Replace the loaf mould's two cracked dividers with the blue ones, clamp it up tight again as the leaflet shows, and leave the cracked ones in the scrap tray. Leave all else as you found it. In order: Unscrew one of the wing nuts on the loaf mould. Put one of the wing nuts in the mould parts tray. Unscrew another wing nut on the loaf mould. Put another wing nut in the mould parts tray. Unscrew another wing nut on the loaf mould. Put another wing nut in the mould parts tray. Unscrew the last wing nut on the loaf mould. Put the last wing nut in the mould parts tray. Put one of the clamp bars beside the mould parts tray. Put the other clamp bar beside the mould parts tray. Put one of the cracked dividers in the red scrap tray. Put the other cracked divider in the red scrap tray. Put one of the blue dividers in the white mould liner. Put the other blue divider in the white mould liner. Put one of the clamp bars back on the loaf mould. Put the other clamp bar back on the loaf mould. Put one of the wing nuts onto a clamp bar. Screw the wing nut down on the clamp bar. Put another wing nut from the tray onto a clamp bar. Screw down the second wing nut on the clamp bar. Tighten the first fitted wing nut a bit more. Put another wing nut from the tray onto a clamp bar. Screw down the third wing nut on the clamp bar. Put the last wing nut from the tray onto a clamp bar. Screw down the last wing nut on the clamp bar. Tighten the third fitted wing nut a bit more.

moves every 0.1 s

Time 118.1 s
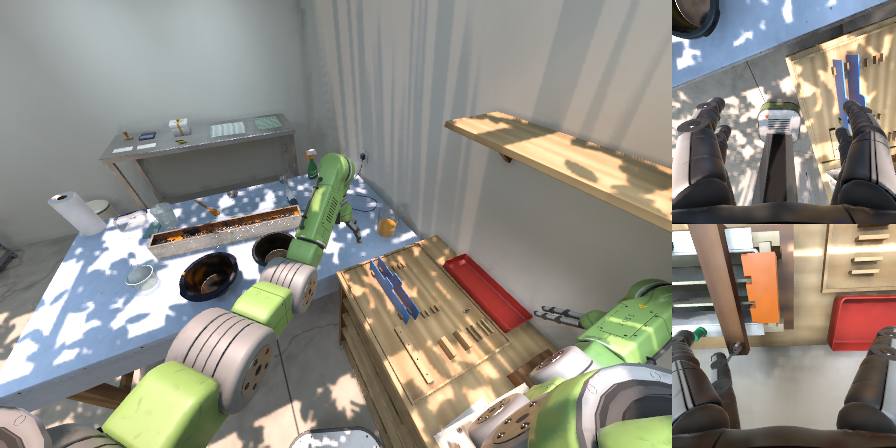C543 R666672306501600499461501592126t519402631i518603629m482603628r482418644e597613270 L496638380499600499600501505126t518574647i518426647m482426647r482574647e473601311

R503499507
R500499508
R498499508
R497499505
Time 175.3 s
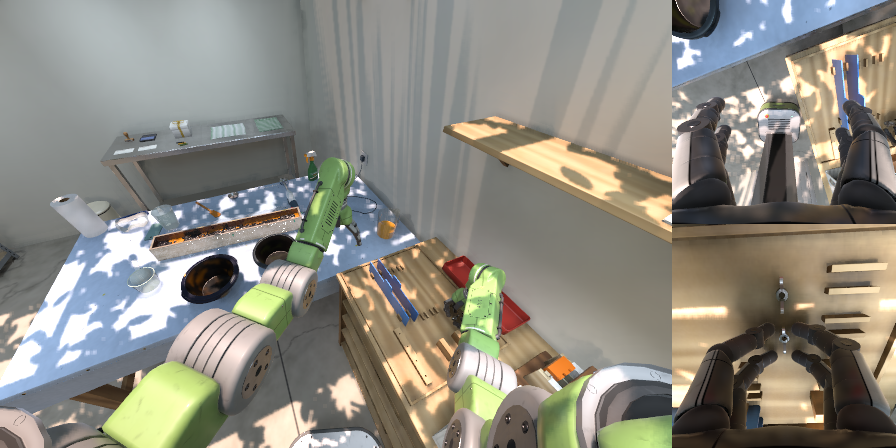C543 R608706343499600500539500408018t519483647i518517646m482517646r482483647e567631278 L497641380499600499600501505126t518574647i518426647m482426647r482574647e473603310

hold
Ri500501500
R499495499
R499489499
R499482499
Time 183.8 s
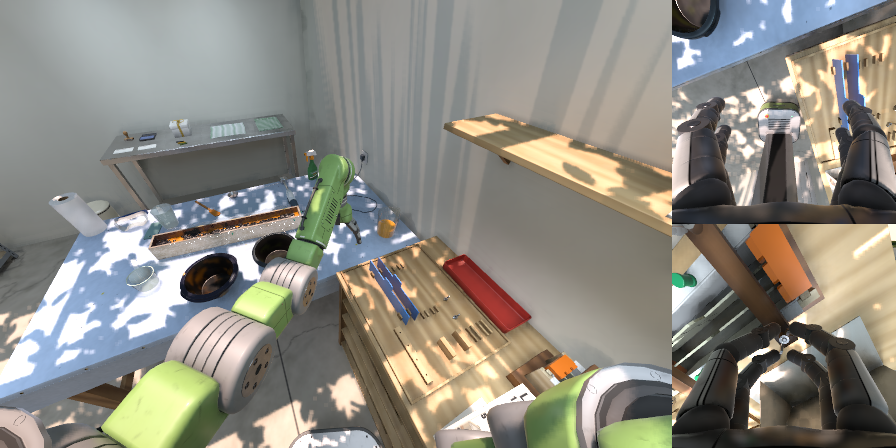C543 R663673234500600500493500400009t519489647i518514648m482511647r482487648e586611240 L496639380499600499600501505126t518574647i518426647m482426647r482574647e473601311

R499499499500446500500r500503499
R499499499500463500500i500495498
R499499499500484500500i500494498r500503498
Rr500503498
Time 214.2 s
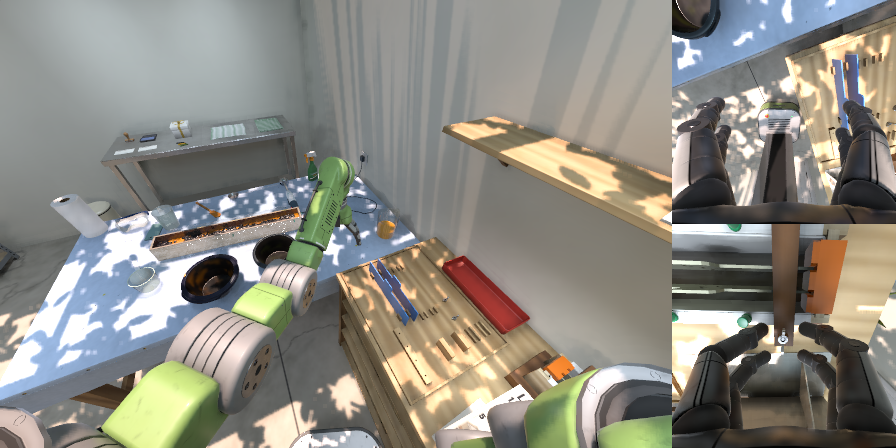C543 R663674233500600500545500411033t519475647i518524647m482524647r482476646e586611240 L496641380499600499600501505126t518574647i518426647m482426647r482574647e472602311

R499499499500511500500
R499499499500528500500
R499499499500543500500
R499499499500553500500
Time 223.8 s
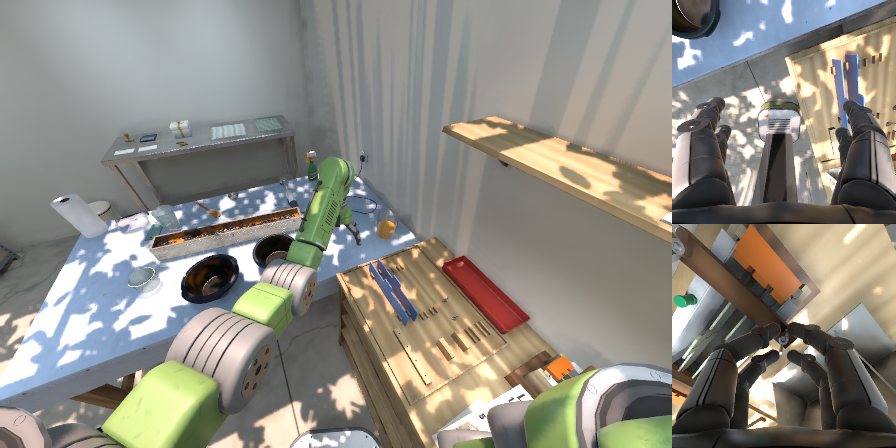C543 R663674233500600500476500403007t519489646i518512647m482511647r482486648e586615240 L496641380499600499600501505126t518574647i518426647m482426647r482574647e472602311

R498499499500444500500
R499499498500449500500i500497499r500506498
R499499498501457500500
R499499498501475500500
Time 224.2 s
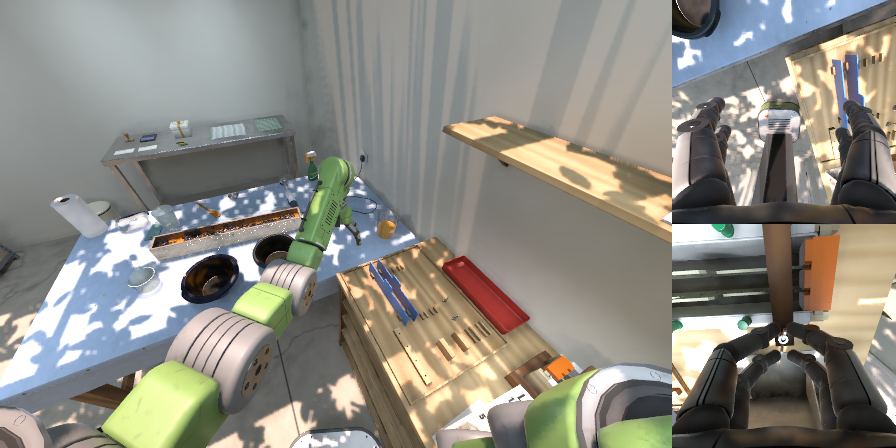C543 R663674233499600501542501409005t519489646i518510647m482511647r482488647e586612240 L496641380499600499600501505126t518574647i518426647m482426647r482574647e472602311

R499499499500491499500i500498499r500505498
hold
R499499499500500500500
hold
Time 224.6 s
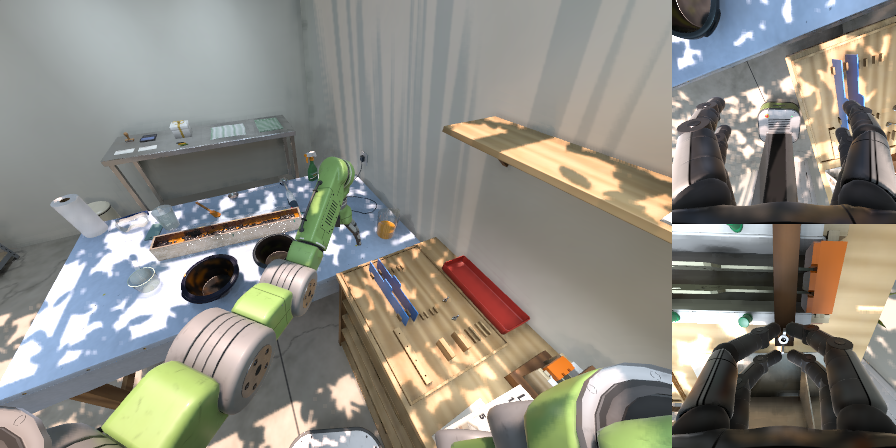C543 R663674233500600500545500411005t519489646i518510646m482511647r482490647e586612240 L496641380499600499600501505126t518574647i518426647m482426647r482574647e472602311

hold
Rt500496500i500503499m500503500r500500498
Rt500491501i500510500m500509500r500493499
Rt500487500i500516500m500513500r500486499
Ri500513501r500486500
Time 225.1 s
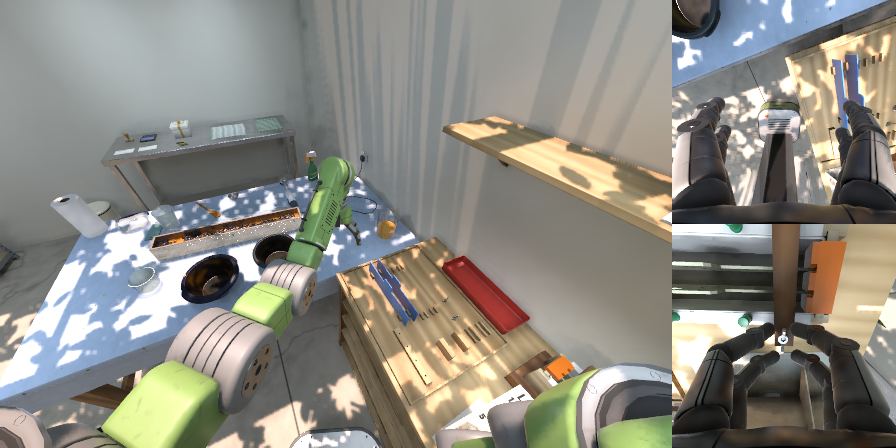C543 R663674233500600500545500411021t519481647i518518646m482518647r482484645e586612240 L496641380499600499600501505126t518574647i518426647m482426647r482574647e472602311

Rr500491501
Ri500502500
R499500499500504500500e501497500
R499499499500519500500
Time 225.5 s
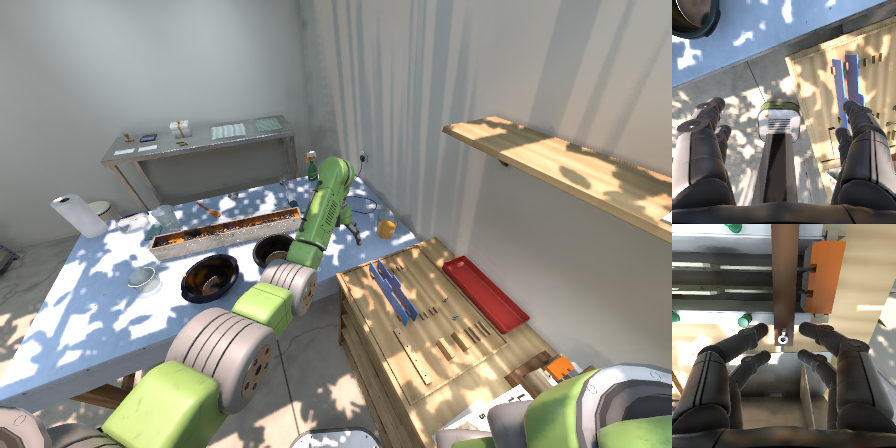C543 R663674233499600500543501410033t519476646i518525646m482524647r482475646e586611240 L496641380499600499600501505126t518574647i518426647m482426647r482574647e472602311

R499499499500536500500
R499499499500549500500
R498500499500555500500
R499499499500557499500
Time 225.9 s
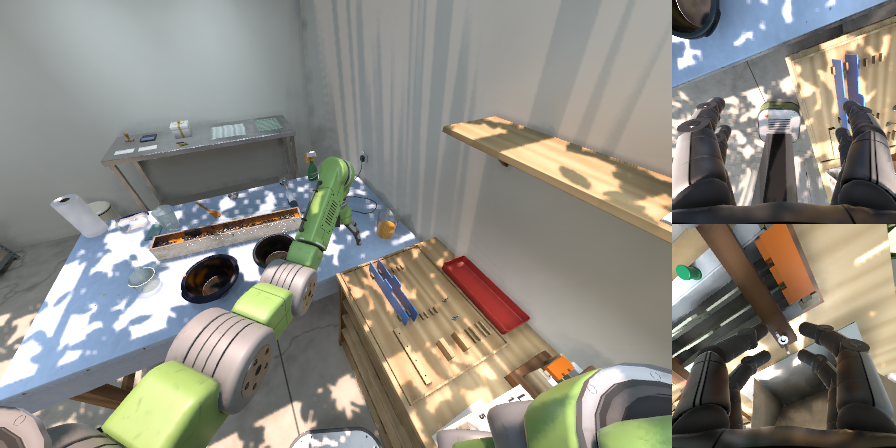C543 R663674233500600500481500402033t519475646i518524646m482524647r482475646e586614240 L496641380499600499600501505126t518574647i518426647m482426647r482574647e472602311

R499499499500557499500
R499499499500557500500
R499499499500558500500
R499499499500558500500
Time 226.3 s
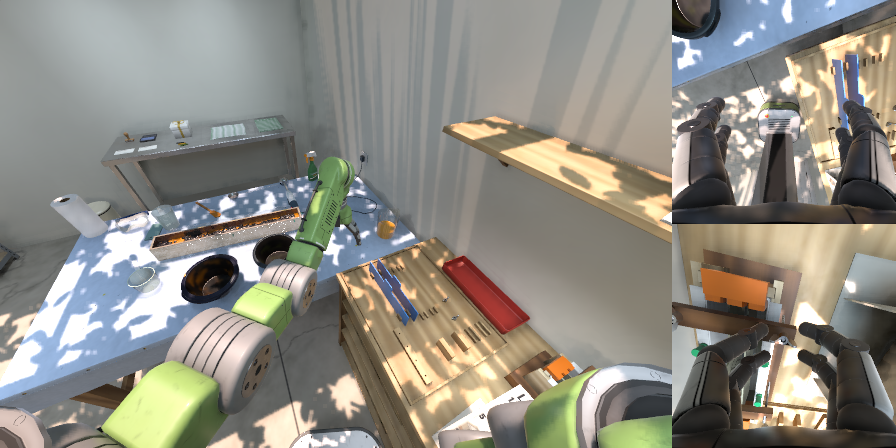C543 R664674233501600500414501448033t519475646i518524646m482524647r482475646e586618240 L496641380499600499600501505126t518574647i518426647m482426647r482574647e472602311

R499499499500557500500
R499499498500557500500
R499499499500558500500
R499499499500558500500
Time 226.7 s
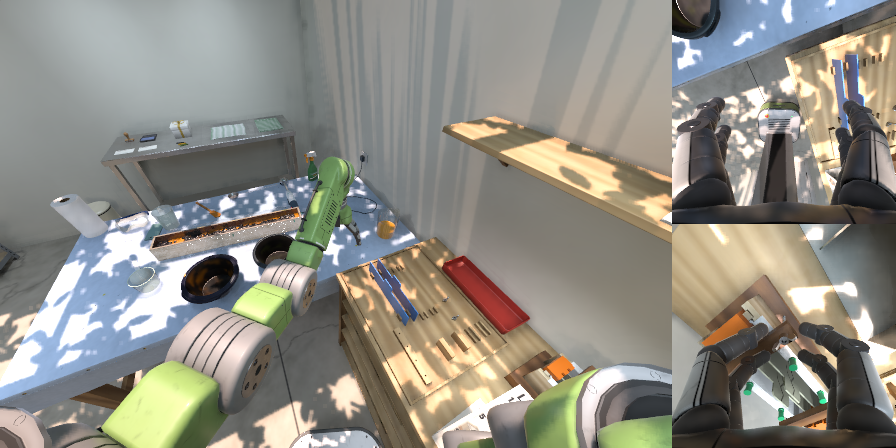C543 R664674233501600500404501529033t519475646i518524646m482524647r482475646e587621240 L496641380499600499600501505126t518574647i518426647m482426647r482574647e472602311

R499500499500556500500
R499500499500551500500
R499499499500543500500
R499499499500525500500
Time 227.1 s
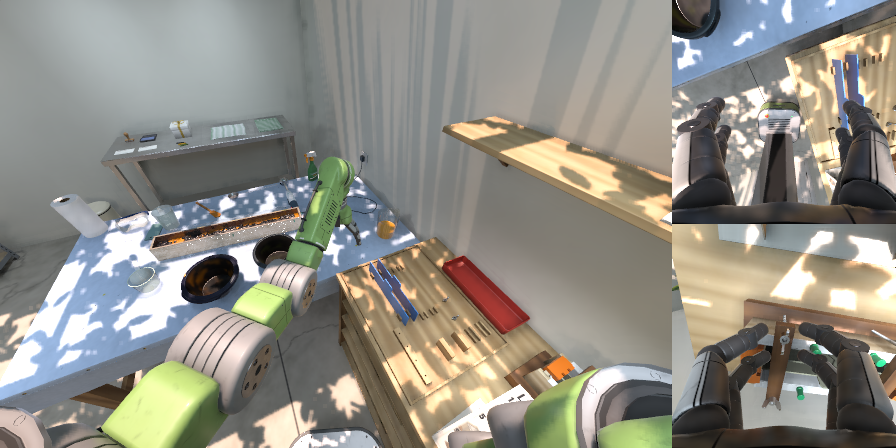C543 R664674233500600499448501585033t519475646i518524646m482524647r482475646e588624240 L496641380499600499600501505126t518574647i518426647m482426647r482574647e472602311

hold
hold
Rm500499500
Rt500506500i500494500m500494500r500506500
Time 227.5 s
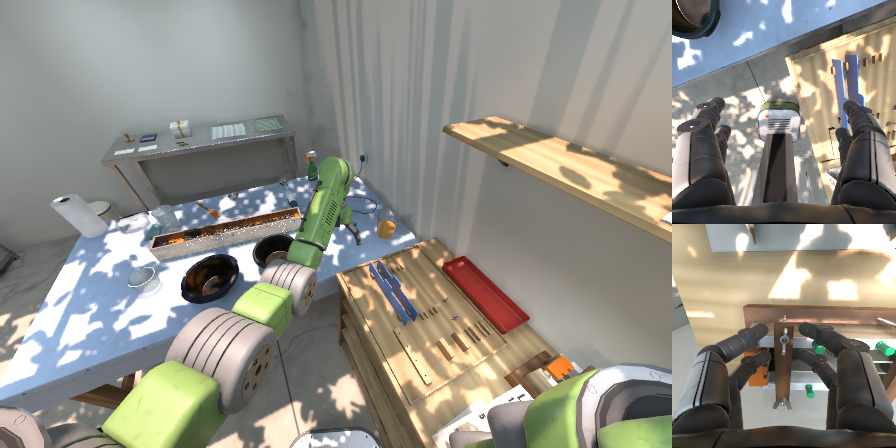C543 R664674233500600499455501589033t519476646i518524646m482524647r482475646e588624240 L496641380499600499600501505126t518574647i518426647m482426647r482574647e472602311

Rt500511500i500489500m500488500r500511500
Rt500511500i500489500m500488500r500512500
Rt500501500i500498500m500497499r500502500
Rt500504498i500493497m500492497r500507497
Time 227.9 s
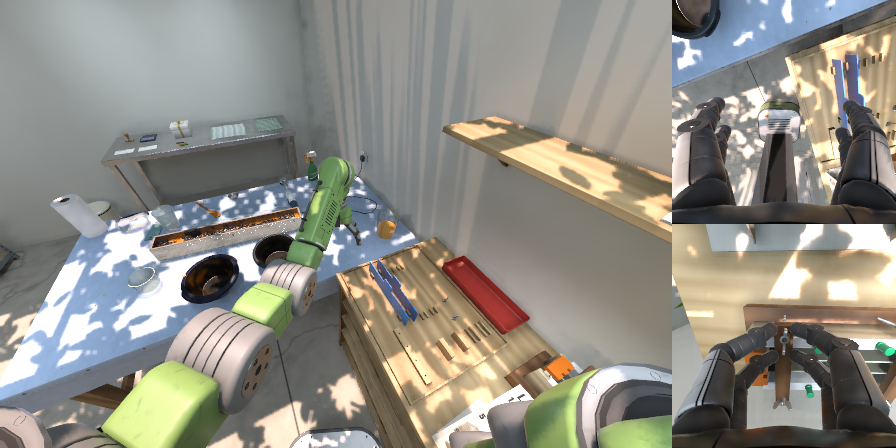C543 R664674233500600499454501589015t519485646i518515646m482514646r482485646e588624240 L496641380499600499600501505126t518574647i518426647m482426647r482574647e472602311

Rt500502500i500497500m500497500r500503500
Rt500502500i500498500m500498500r500502500
Rt500503500i500495499m500496499r500505499
Rt500508497i500489495m500489495r500512495
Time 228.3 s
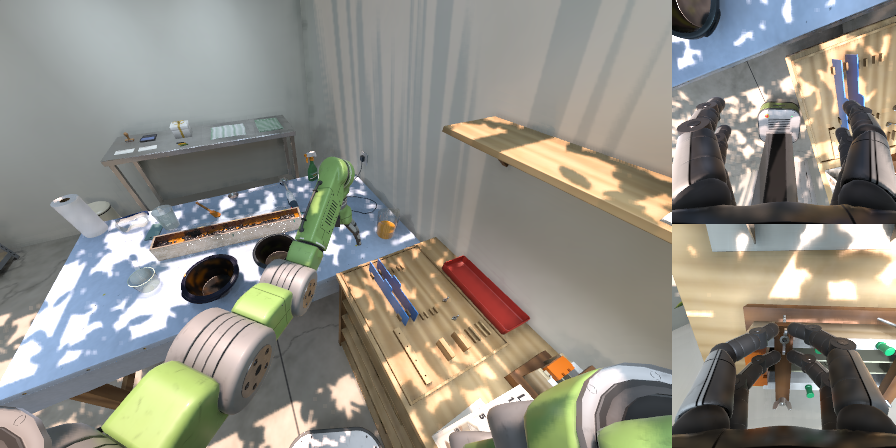C543 R664674233500600499454501589007t519488646i518511645m482509645r482490645e588624240 L496641380499600499600501505126t518574647i518426647m482426647r482574647e472602311

Rt500499500i500501500m500500501r500500501
Rt500501500i500497500m500498500r500502500
Rt500502499i500494498m500494498r500506498
Rt500506497i500490496m500490495r500510495
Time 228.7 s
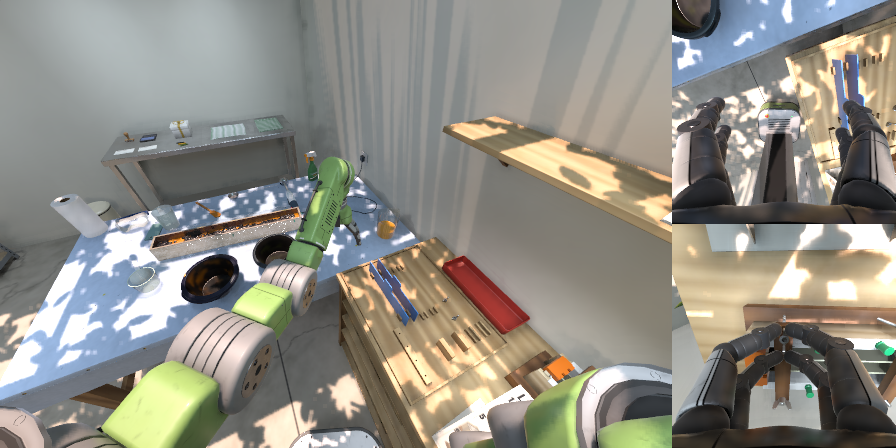C543 R664674233500600499454501589001t519492644i518508645m482507645r482492645e588624240 L496641380499600499600501505126t518574647i518426647m482426647r482574647e472602311

Rt500506498i500490496m500490496r500510496
R499499498500489500500e500495500
R499499498500470500500m500491496
R499499498500454500500
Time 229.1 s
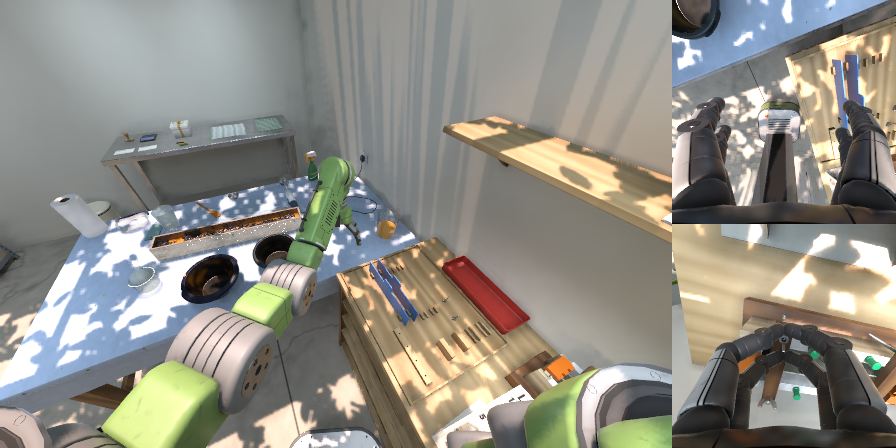C543 R664674233500600499432501573000t519494644i518507645m482506645r482492645e588623240 L496641380499600499600501505126t518574647i518426647m482426647r482574647e472602311

R499500498500446500500t500501499i500493497m500492496r500508496
R499500498501444500500t500499501i500496499m500495498r500505498
R499500498501442500500i500497499m500496499r500504498
R499500499500442500500r500505498
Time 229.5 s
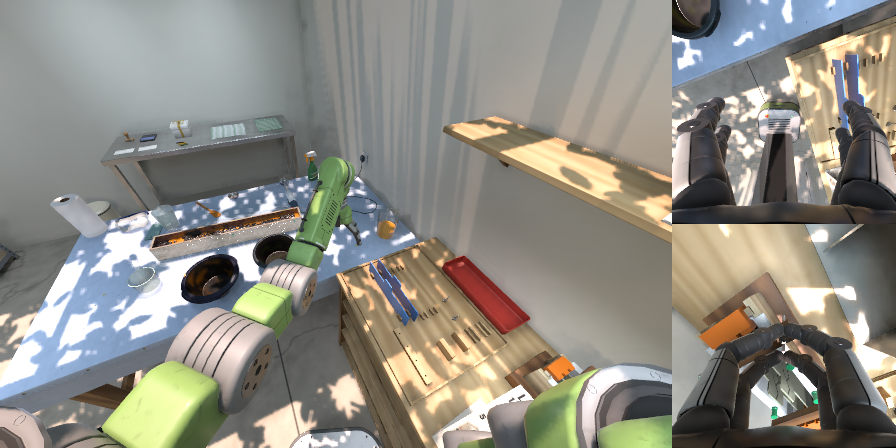C543 R664674233500600500400500500000t519493645i518507645m482506645r482492645e588620240 L496641380499600499600501505126t518574647i518426647m482426647r482574647e473602311

R499500499500442499500t500499500i500497499m500497498r500504498
R499500499500442500500t500498500i500499500m500499499r500502499
R499500499500442500500i500501501m500500499r500501500
R500500499500445500500t500498501
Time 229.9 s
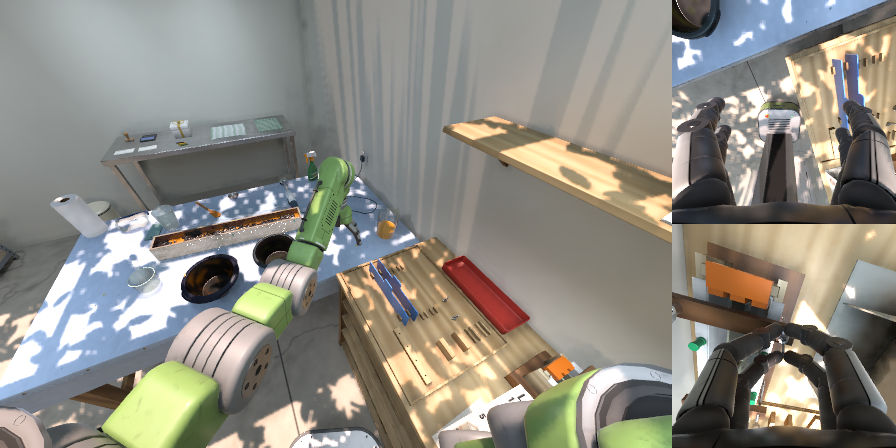C543 R664674233500600500425500433000t519492645i518507645m482506645r482491645e587617240 L496641380499600499600501505126t518574647i518426647m482426647r482574647e473602311

R499500499501449500500t500502499i500496498m500495498r500506498
R499499499501463500500t500503499i500494497m500494498r500507497e500491500
R499499498500483500500t500498501i500503501m500504502r500498501
Rt500497502i500505502m500506502r500497501
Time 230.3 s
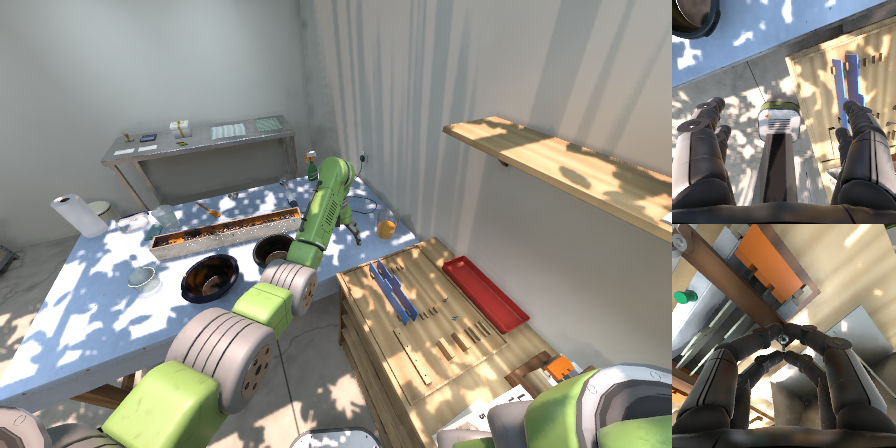C543 R663674233500600500469500405001t519491645i518508645m482508645r482491646e586614240 L496641380499600499600501505126t518574647i518426647m482426647r482574647e472602311

R499499499500502500500t500497502i500506503m500506503r500496502
Ri500503501m500503501
Ri500500501r500499500
Rt500501500i500499500m500499500r500501500
Rm500499500
R499500499
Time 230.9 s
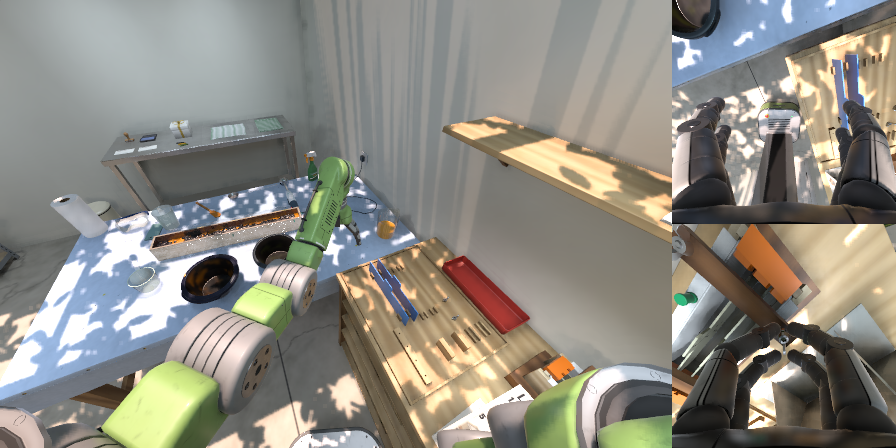C543 R663674233500600500467500406006t519489647i518511647m482511647r482489647e586614240 L496641380499600499600501505126t518574647i518426647m482426647r482574647e472602311

R499501499
hold
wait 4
R498500499
hold
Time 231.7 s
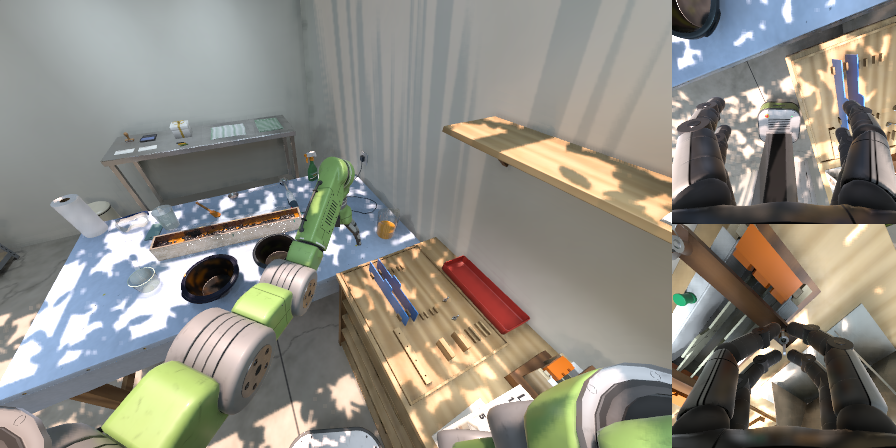C543 R663674233500600500467500406006t519489647i518511647m482511647r482489647e586614240 L496641380499600499600501505126t518574647i518426647m482426647r482574647e472602311

hold
hold
R499500499t500505500i500494500m500495500r500505500
Rt500506500m500494500r500506500
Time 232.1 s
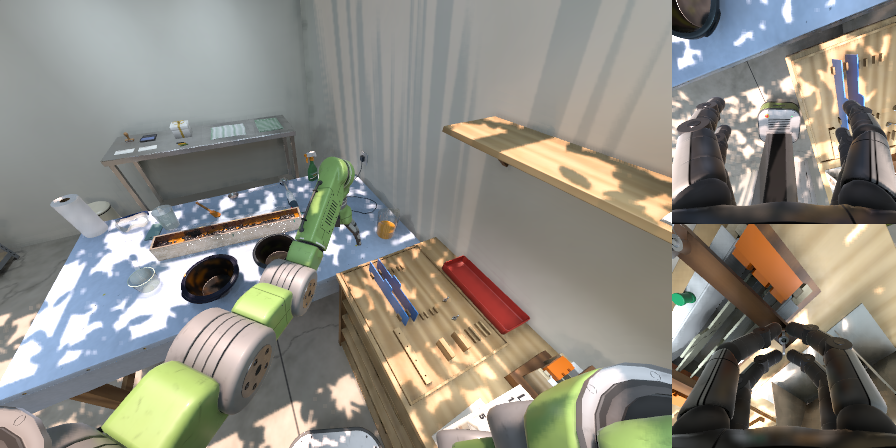C543 R663674233500600500467500406002t519491647i518509647m482509647r482491647e586614240 L496641380499600499600501505126t518574647i518426647m482426647r482574647e472602311

Rt500506500i500494500m500494500
R499499499t500503498i500495497m500496497r500505497
R499499499t500506496i500489494m500491495r500510495
R499498499t500509494i500485491m500487492r500514492
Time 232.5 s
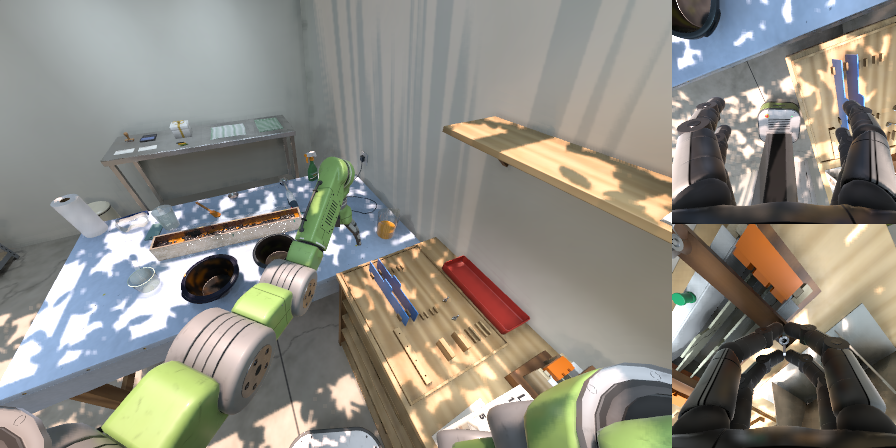C543 R663674233500600500467500406000t519493647i518508647m482508647r482493647e586614240 L496641380499600499600501505126t518574647i518426647m482426647r482574647e472602311

R499497499i500487493r500512494
Rm500488494
Rt500508496
hold
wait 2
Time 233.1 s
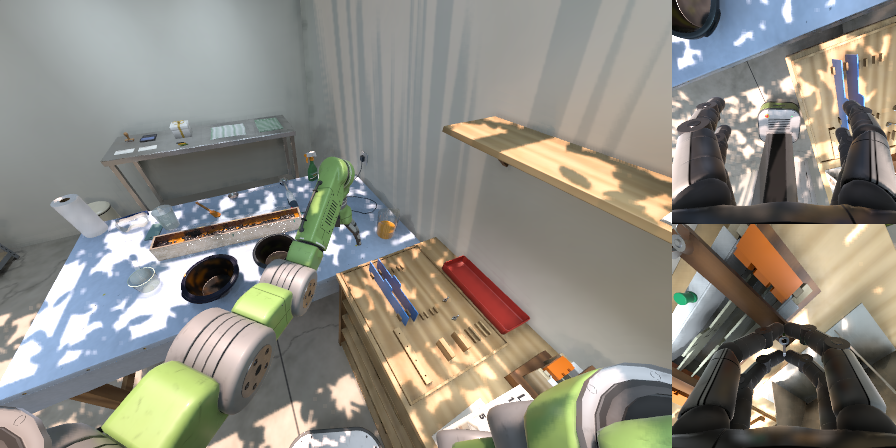C543 R663674234500600500467500406000t519493646i518507646m482507646r482493646e586614240 L496641380499600499600501505126t518574647i518426647m482426647r482574647e472602311

R499496499
R499494499
R499492499
R499490499
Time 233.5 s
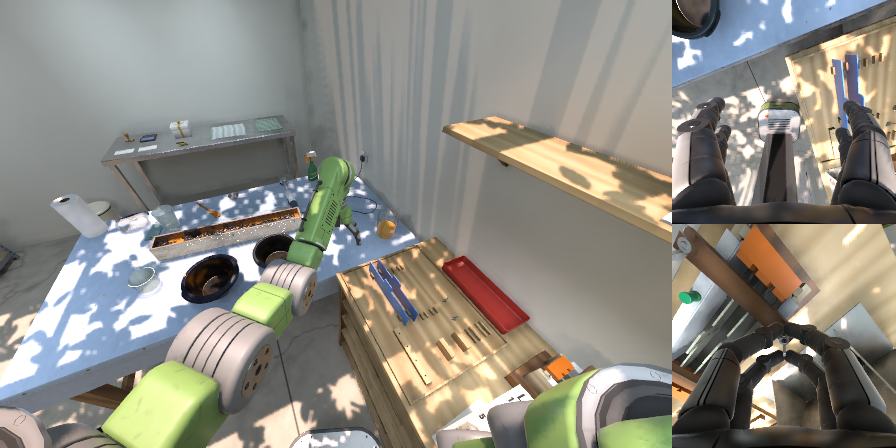C543 R663672234500600501467500406000t519493646i518507646m482507646r482493646e586613240 L496641380499600499600501505126t518574647i518426647m482426647r482574647e472602311

R499488499
R498488500
R495490507500498500500
R491493516500496500500
